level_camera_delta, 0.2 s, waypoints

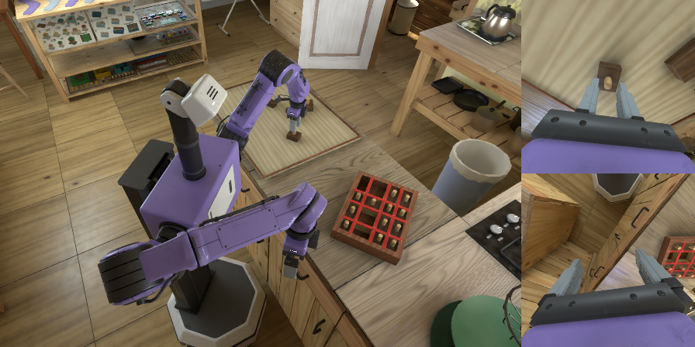R 82 730 374, 0 100 0, 30 0 96, 94. L 155 982 1152, 0 100 0, 49 0 87, 34. Base. Camera 1067, 0 75 66, 100 0 0

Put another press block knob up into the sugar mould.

R500500500 L499513501 B500500500
